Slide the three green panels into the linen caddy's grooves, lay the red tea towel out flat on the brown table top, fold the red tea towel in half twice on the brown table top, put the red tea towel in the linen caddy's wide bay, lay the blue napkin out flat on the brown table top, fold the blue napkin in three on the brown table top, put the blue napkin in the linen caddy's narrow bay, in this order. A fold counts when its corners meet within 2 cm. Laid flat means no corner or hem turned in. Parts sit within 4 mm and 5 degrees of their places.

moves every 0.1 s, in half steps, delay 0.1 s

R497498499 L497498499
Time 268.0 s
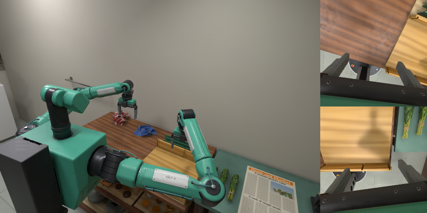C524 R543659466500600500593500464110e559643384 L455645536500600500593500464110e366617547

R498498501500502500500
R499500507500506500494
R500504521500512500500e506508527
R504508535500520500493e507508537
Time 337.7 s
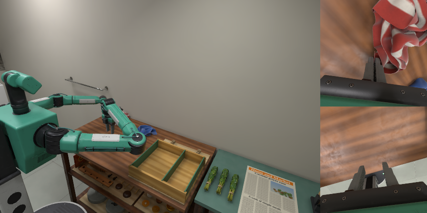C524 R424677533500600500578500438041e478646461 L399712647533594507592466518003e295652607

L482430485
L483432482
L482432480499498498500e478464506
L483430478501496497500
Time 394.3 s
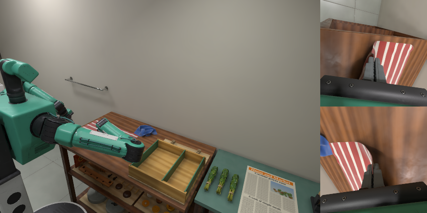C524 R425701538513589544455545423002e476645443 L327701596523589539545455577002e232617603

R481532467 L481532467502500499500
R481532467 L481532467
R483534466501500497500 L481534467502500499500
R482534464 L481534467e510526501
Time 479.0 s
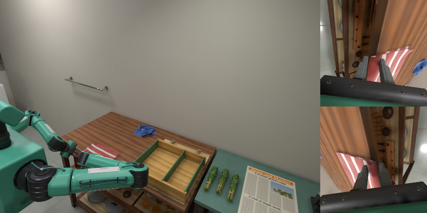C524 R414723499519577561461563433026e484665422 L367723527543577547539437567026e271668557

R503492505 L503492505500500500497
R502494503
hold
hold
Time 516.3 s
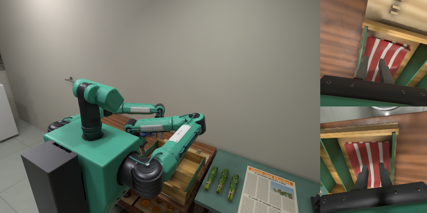C524 R484687487529596501413526542025e554612461 L509687536500599484590493457024e416632537

R524492482498490505500 L517508481504502500500
R536490478498488508504 L525512475507502501497
R546490472497484511500 L532516468507502501500
R550490467498482513500 L536518466507504501497
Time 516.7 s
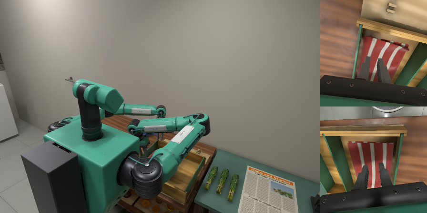C524 R489686484525597502410523536029e561611456 L513689533500599487589494456017e420633536

R554488465498480513500 L538520465509504500500
R552488466496480514500 L535522464508504498497
R550488467496480514500 L533520465508504498500
R550488467495480512500 L534518467507504501500
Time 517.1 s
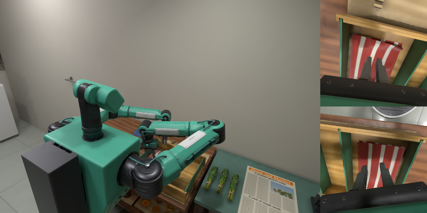C524 R500684478516599503404515522029e575612441 L521694526500600492588497453011e428635533

R552488466495480512500e552500418 L536518466507502501500
R550488467495482512504 L536522466508502498497
R544488468497484511500 L531528469506504499500
R537490472499484510500 L526536474504502500500
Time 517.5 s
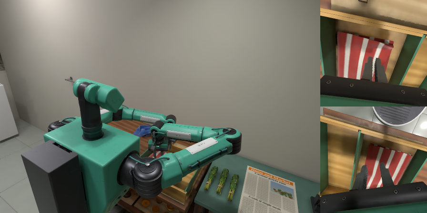C524 R512682471506600501400506507030e587612424 L529698519500600498587499451006e436635529

R524490482499488507497 L523540480
R515494489498494504500 L519542485
R506496494498494501500 L514542488
R503498498500492500500 L511536491502500499504
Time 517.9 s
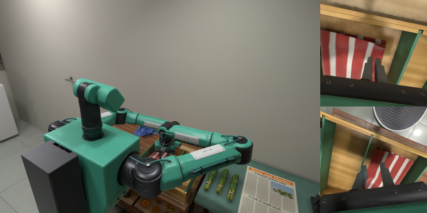C524 R518680466500600500400500498030e592614412 L535708514499600500587500450006e444641524

R504498500502484496500 L508524493502502499504
R508498498502478496500 L504514495
R511498499503472498504 L501506497499500498497
R513498499505466497500 L500500500
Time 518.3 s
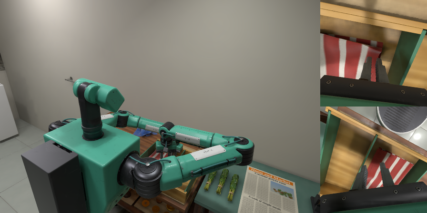C524 R520680466501600502401501488030e593614410 L537713513500600500586501449010e445643522

R513496499505464497500 L501498506
R513496499505466497500 L503498510
R513498499505466497500 L505498513
R512498498505466497500e504496479 L505498513
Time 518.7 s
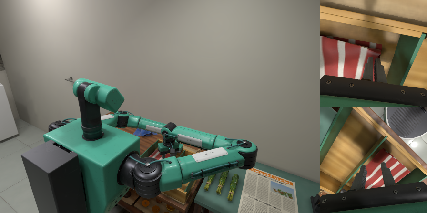C524 R523680466502600506407504463034e594614406 L538714514500600500586500450005e446643522

R512498498505466497500 L505498513
R512496500505466497500 L505498513
R512496500502466496500 L504500511
R512496500502466496504 L504502511
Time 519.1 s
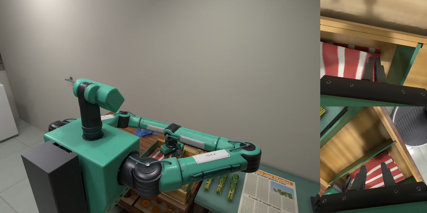C524 R527680466502600510420507441034e595614401 L539714517500600500586500450005e447643521

R511498499505466497500 L504502511500500500497
R512498498505466497500 L503502510
R512498498505466497497 L501502506500500500507
R512498500505466497500 L500502504
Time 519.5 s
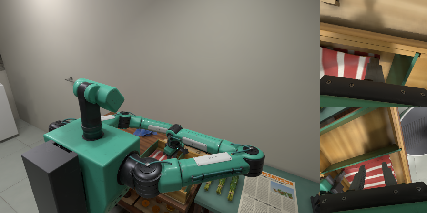C524 R530680466501599513437511423038e596615396 L541715520500600500586500450000e449644520

R512498500505466497500
R513496499505466497500
R513496499505466497500 L496492500
R511498499505466497500e500498479 L497486499
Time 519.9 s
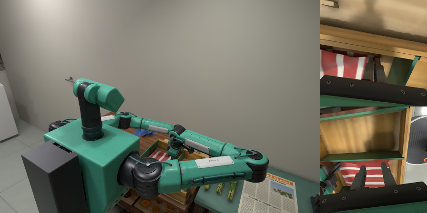C524 R533680466499599517459515410035e597616391 L541715520500600500586500450004e449644519

R511498499502466496505 L498474501
R512496500502464496503 L495464503500500500504
R513498499505464497500 L489456504500496500500
R512498498505466497500 L482454505500492500504
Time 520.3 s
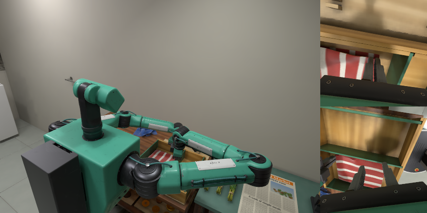C524 R536679467497598519484518403040e598616386 L541711521500600500586500450006e449642520

R510498497505466497500 L479452507500492500500
R511496499505466497500 L476454511500490500503
R511496499505466497500 L477454513500490500500
R511498499503466498500 L476452514500488500504
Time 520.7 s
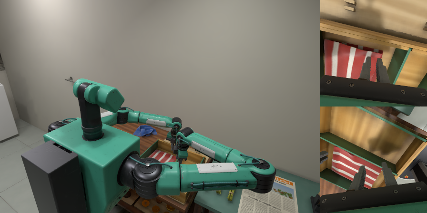C524 R539679466493597522510522403038e598617380 L537701522500600500589500455013e444637524

R511498499503466498500 L476454511500488500500
R511498499505466497500 L476454511500490500500
R511498499504470495505 L480460509500492500500
R510498497502474496500e500496488 L483466510500492500503
